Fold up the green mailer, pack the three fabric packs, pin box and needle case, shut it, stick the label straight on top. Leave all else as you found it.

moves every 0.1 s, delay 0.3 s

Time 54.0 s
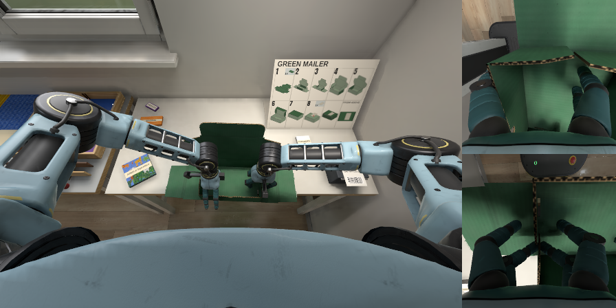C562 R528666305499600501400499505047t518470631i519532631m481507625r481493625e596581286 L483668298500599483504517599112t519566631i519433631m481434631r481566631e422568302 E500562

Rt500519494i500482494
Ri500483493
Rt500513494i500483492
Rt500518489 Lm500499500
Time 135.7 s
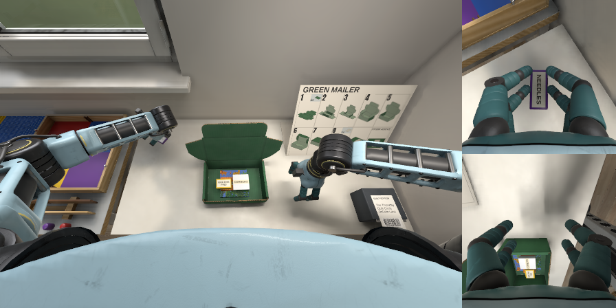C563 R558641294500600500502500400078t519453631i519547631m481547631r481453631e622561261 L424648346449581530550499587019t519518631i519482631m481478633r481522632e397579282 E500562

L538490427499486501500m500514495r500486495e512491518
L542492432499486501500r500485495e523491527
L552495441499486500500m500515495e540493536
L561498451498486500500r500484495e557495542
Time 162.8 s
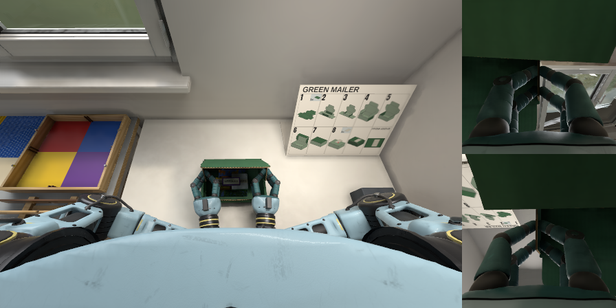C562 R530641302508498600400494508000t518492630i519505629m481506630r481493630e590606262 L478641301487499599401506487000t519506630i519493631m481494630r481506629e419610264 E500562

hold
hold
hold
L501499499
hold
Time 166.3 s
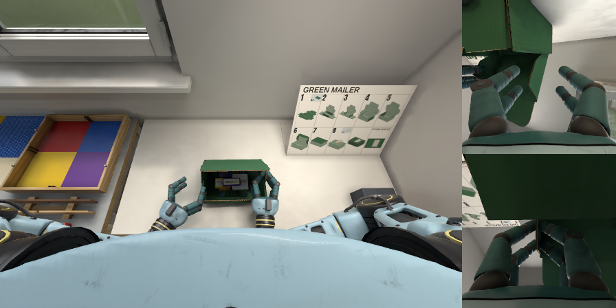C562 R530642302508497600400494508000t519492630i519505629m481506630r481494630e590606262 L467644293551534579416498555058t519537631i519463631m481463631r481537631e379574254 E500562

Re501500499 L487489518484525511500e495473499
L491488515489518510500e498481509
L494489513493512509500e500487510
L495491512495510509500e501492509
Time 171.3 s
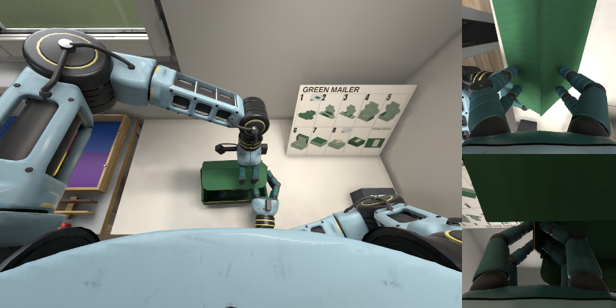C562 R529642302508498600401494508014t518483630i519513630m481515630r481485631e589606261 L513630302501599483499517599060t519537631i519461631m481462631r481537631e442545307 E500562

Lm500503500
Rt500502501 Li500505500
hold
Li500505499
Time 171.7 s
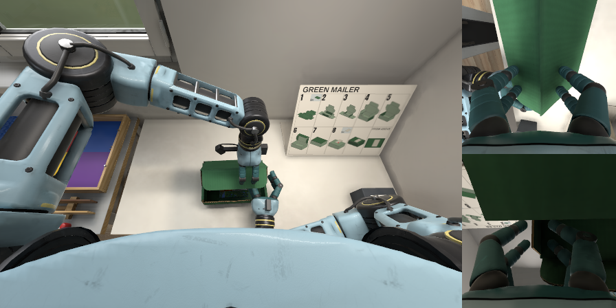C562 R529642302508498600401494508029t519477631i519522631m481522631r481477631e589606261 L513630302501599483499517599059t519537631i519462632m481462632r481537631e442545307 E500562

hold
Li500505499
hold
Lm500503499
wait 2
R499500500 Lm500502500
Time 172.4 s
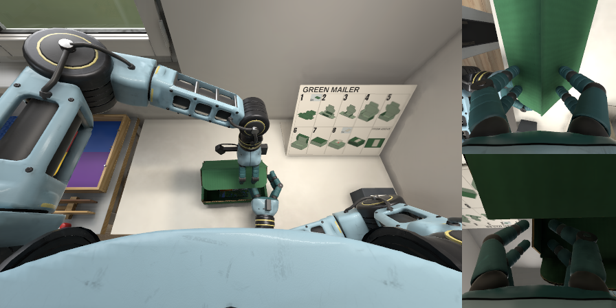C562 R529642302508498600401494508028t518478631i519522631m481522631r481477631e590606261 L513630302501599483499517599058t519537631i519463631m481463631r481537631e442545307 E500562

Lm500501500
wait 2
R503497494500491495500e517492494
R506495486500483490500e532485486
R509495470499483490500e535486477 Li500503501m500500501
R511497459498488494500e529490471
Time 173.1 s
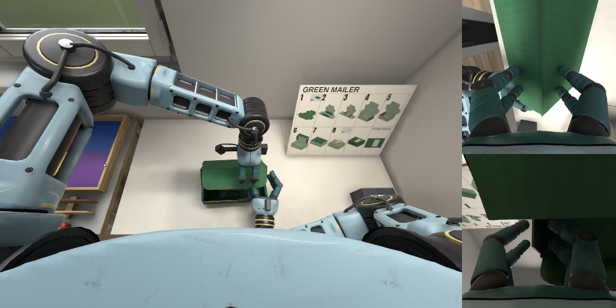C562 R529642302508498600400494508028t518478631i519522631m481522631r481477631e591606261 L513630302501599484499516599057t519537631i519464631m481464631r481537631e443545307 E500562

R518501465494488495500e533481475
R526504482490484494500e543463485
R536506502484477491500 Lm500501500
R542507516480473489500 L499501501i500503500
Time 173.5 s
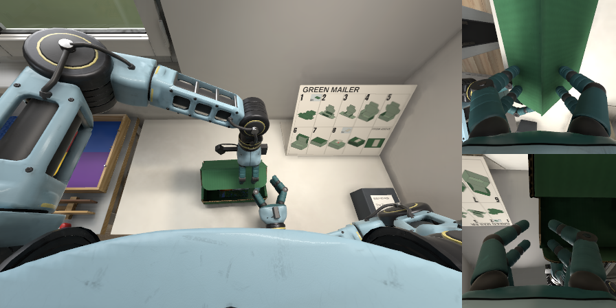C562 R532641292490501600401503490028t518478631i519522631m481523631r481477631e602601252 L513630302501599483499517599058t519537631i519463631m481463631r481537631e442545307 E500562

R542507524477471487500
R537506528476471485500
R528504532476471482500 Li500504499
R520503533477473481500
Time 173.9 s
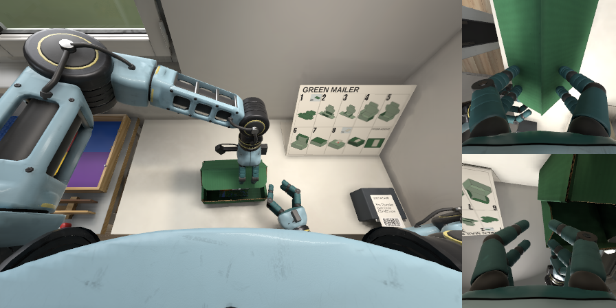C562 R543644293465522591408509463028t518478631i519522631m481523631r481477631e620577249 L513630302501599483499517599058t519537631i519463632m481463631r481537631e442545307 E500562

R511500527482479484500
R505498519487485488500 Lm500501499
R500497513492489492500
R497498511494491493500
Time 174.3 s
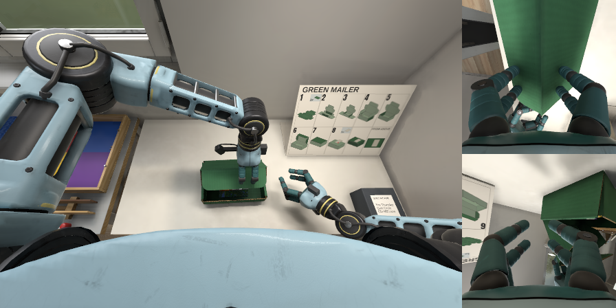C562 R552647303447553566427511432028t518478631i519522631m481523631r481477631e626559243 L513630302501599484499516599058t519537631i519463631m481463631r481537631e442545307 E500562

R496498511494492494500
R496498511494492494500
R497498512494492493500
R497498514494491491500e495487530
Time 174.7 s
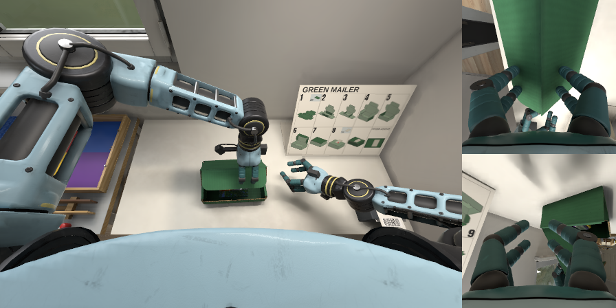C562 R553647308445565552438511422028t518478631i519522631m481523631r481477631e626558245 L513630302501599484499516599058t519537631i519463631m481463631r481537631e442545307 E500562

R496498516493490489500e493486534
R494498516491489489500e489485539 Lm500501501
R492497516491488489500e487484541 Li500504501
R489497522489486487500e478482550
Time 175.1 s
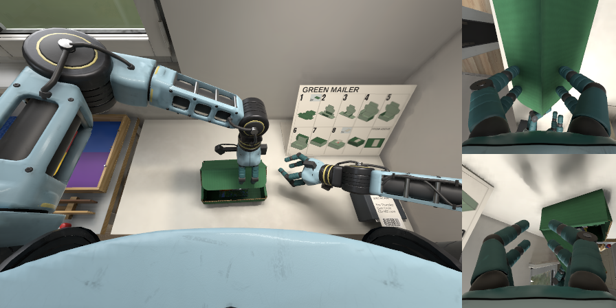C562 R552646312446573542447510416028t518478631i519522631m481523631r481477631e625554254 L513630302501599484499516599058t519537631i519463631m481463630r481537631e442545307 E500562

R483498532486481483500e467485562
R470499542483476480500e453499572 Lm500502500
R453501548481473482500e436514576 Le501499500
R439503546481474487500e423523570
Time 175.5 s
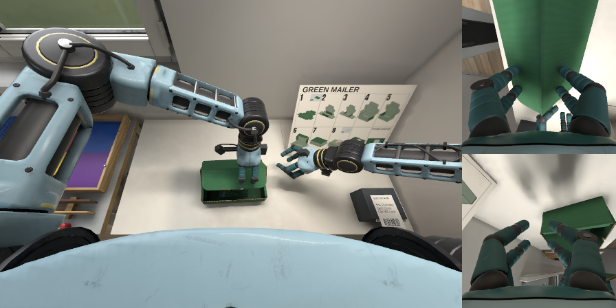C562 R550646319453584525461506408028t518478631i519522631m481523631r481477631e618548271 L513630302501599484499516599058t519537631i519463631m481463631r481537631e442545307 E500562

R433504541484478494500
R436507529489484499500 Li500503499
R447513513493490501500
R460518498497495500500 Lm500501500
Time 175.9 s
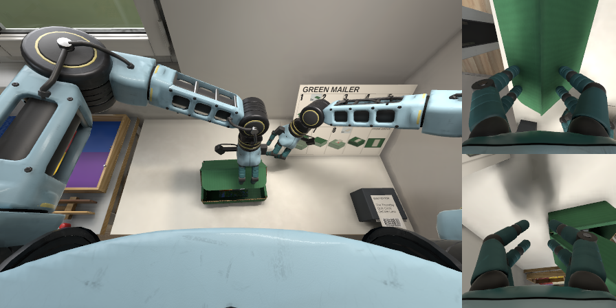C563 R536648334468594493491489401028t518478631i519522631m481523631r481477631e595554295 L513630302501599483499517599058t519537631i519463632m481463631r481537631e442545306 E500562

R470524488
R478526485e482513503
R485525484501500500500e489511501 Li500503500
R492519487
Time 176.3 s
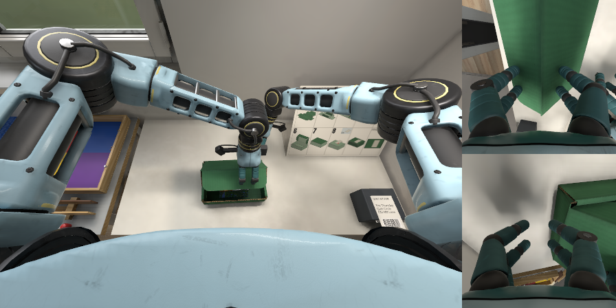C563 R518653338470593480504480402028t518478631i519522631m481523631r481477631e579563301 L513631302501599484499516599058t519537631i519463631m481463631r481537631e443545306 E500562

hold
Ri500503501
R500503496i500506502
Ri500508502
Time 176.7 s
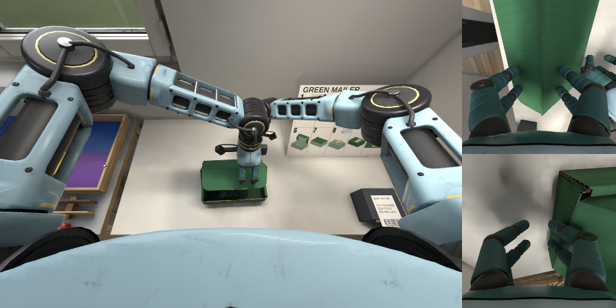C563 R513659334470593480504480402024t518478631i519518630m481523631r481477631e576565301 L513630302501599483499517599058t519537631i519463631m481463631r481537631e443545306 E500562

Ri500509503
Ri500510503 L500501500502500500500
Ri500511503 L502508499506499501500
Ri500511502 L505517496512498501500
Ri500511502 L506525493517498501500
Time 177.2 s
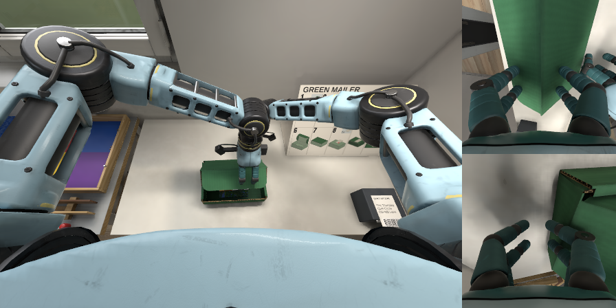C563 R513660334470593480504480402024t518478631i519518630m481523631r481477631e576565301 L513630301501599484499516599058t519537631i519463631m481463631r481537631e443544306 E500562

Ri500510502 L505529491521498501500
L503530489521499500500i500504501
Ri500509501 L501530488519500500500
L501528487515501500500r500500501e524512496
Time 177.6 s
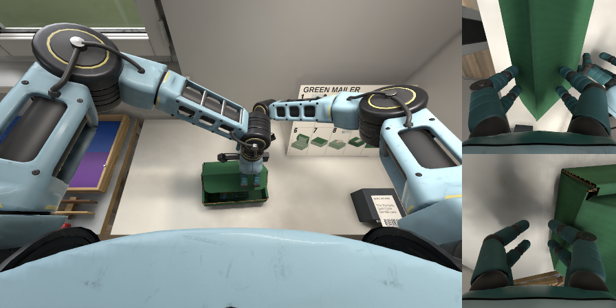C563 R513660334470593480504480402028t518478631i519522631m481523631r481477631e576566301 L514637300500600500496500600059t519537631i519462631m481462631r481537631e449543305 E500562

L501526488512501500500i500505500m500502499e516522498
L501519491508500500500t500499501r500499501e509521499
L500512496i500503500
Lt500495500i500507499m500507500r500492500
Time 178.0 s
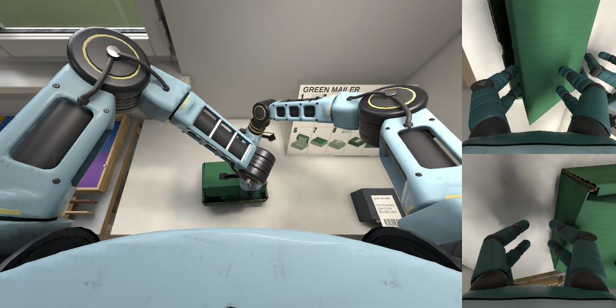C563 R513660334470593480504480402029t518478631i519523631m481523631r481477631e576565301 L515647297500598520497480598061t519538631i519461632m481462631r481538631e458546304 E500562

Lt500493499i500509499m500510500r500490499
Li500510499
hold
L500501499i500508499
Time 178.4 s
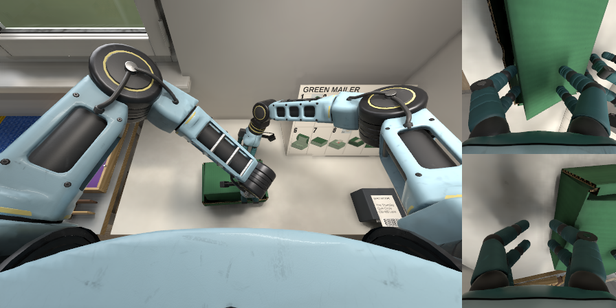C563 R513660334470593480504480402029t518478631i519523631m481523631r481477631e576566301 L515649296500597524496476597060t519536631i519461632m481462631r481537631e459549304 E500562

Ri500506501
Lt500497500i500506499m500507499r500495500
L499501498496500500500t500498500i500503500m500504500r500497500
Ri500505500 L499501495489500500500t500499500i500501500m500501500r500499500
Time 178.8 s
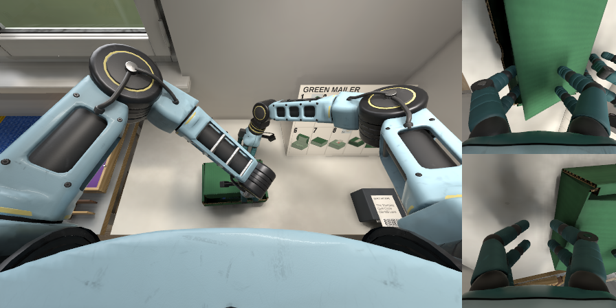C563 R513660334470593480504480402031t518478631i519524631m481523631r481477631e576566301 L515649296500597524496476597056t519535630i519463631m481463631r481535631e459549304 E500562

Ri500504500 L499501493482500500500t500502500i500498500m500498500r500502500
Ri500503500 L499503494477500499500t500503500i500497500m500497500r500502500
L499507497476500499500t500501500r500501500
Ri500501500 L499512498475500498500
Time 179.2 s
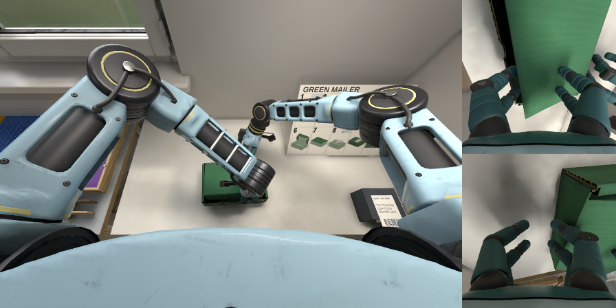C563 R513660334470593480504480402032t518478631i519525631m481523631r481477631e576566301 L515649294500599516497484599061t519538630i519460631m481461631r481538631e456550304 E500562

R503495501i500500501 L499514499479500499500i500501500m500501500
R508485505i500499500 L499510498486500499500m500501500
R516473510501500500500i500498500 L498503498
R528465512502500500500i500497500 L496492498r500499501
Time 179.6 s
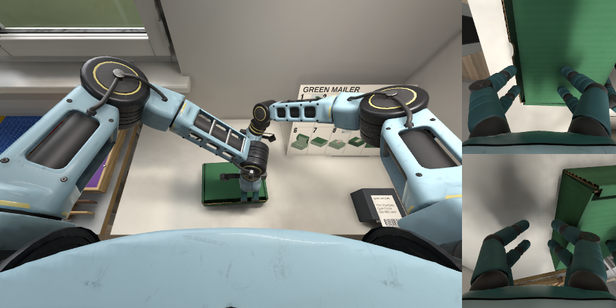C563 R513660333470593480504480402032t518478631i519526631m481523631r481477631e576565301 L515652293501599489496511599064t519539630i519459631m481460631r481540630e450557305 E500562

R537465512508501499500i500497500e534469492 L491482502r500498501
R543473508519503498500e544464485 L483478510499500500500r500499501
R544484502530504497500e550470477 L472479518502500500500t500501501
R539495497536505497500e553487468 L461483526504500500500r500501500e479490502
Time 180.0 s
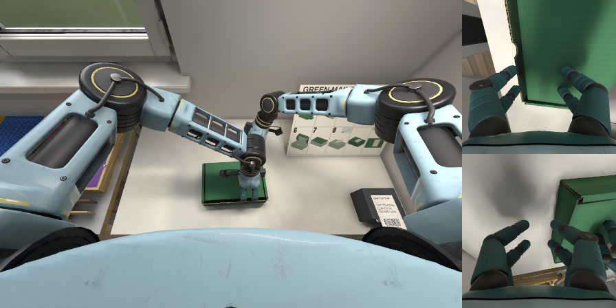C563 R521650337470594484503484401030t518478631i519524632m481523631r481477631e584559299 L514650293501599484497516599063t519539630i519460631m481461631r481539631e447556305 E500562

R533500494539505498500e552510461 L453485532505500500500e458480498
R530502494540505499500e547525457 L448486535506500500500
R530502493541505499500e542534452 L446487536507500500500
R533502489542505498500e536537448 L446487536507500501500
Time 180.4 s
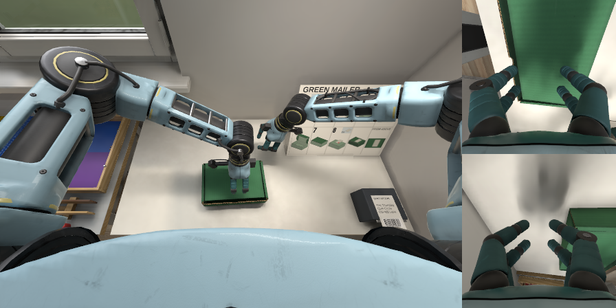C563 R536647339475594522498522403029t518478631i519523632m481523631r481477631e602552290 L503643302501599488497512599064t519540631i519460631m481461631r481539631e436550306 E500562

R538503480541505498500e531537443 L448488534506500501500
R544504466540505498500e527529441 L453489530505500501500
R546504451535503498500 L463492522504500501500
R544503437527500499500 L478496512503500501500
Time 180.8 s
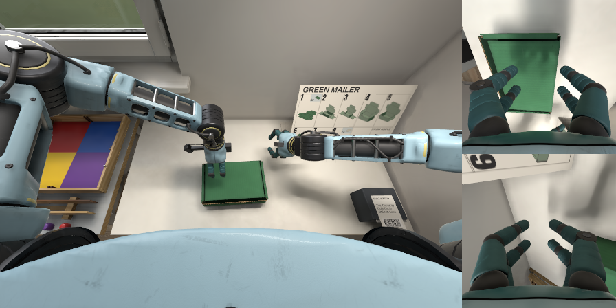C563 R548648336479574564494565424029t518478631i519523632m481523631r481477631e616564272 L485639315501600496497504600064t519540631i519460631m481461631r481540631e421543303 E500562

R540502430520498500500 L490498505
R538503426516498500500 L497500501
R537503426515498499500
R537503425514498499500
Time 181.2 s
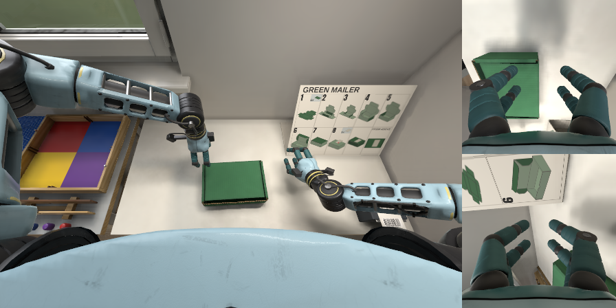C563 R563648318481548586494586450029t518478631i519523632m481523631r481477631e623567253 L475637321501600500497500600064t519540631i519460631m481461631r481540631e413541300 E500562

R537502426514497499500
R537502427514497499500e501503483
R538502428514497499500e498512486
R538503427513498499500e495521488
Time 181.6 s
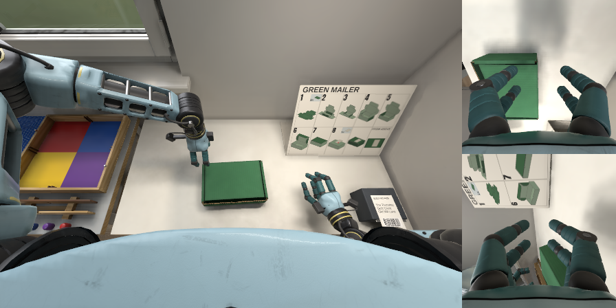C563 R575648293479534592496593464029t518478631i519523632m481523631r481477631e625564242 L475637322500600500497500600064t519540631i519460631m481461631r481540631e413541301 E500562

R541504428513499499500e493526488
R546504432512501499500e491528485
R555504441510504498500e491526481
R565504454507508497500e492520481
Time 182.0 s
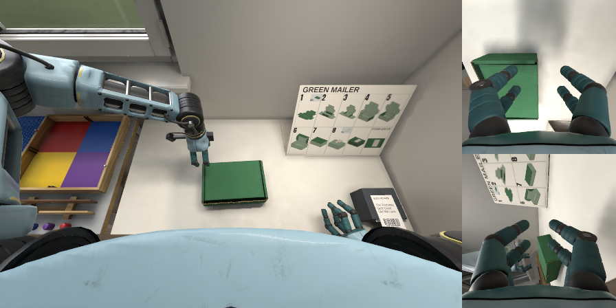C563 R588649269476520595498598479029t518478631i519523632m481523631r481477631e624569238 L475637322500600500497500600064t519540631i519460631m481461631r481540631e413541301 E500562

R573504467504512496500
R578503476503514496500
R575503481502515496500
R564503484501514497500
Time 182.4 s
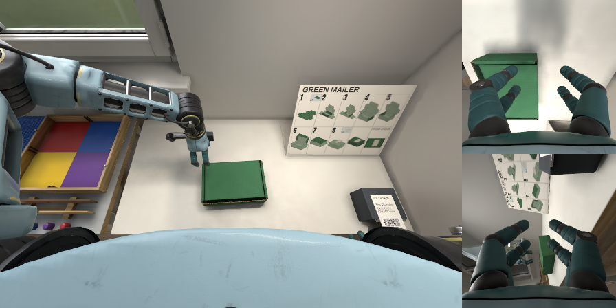C562 R609650252482512598498599488029t518478631i519523632m481523631r481477631e622576232 L475637322500600500497500600064t519540631i519460631m481461631r481540631e413542301 E500562

R547504487501512497500
R528502492
hold
hold
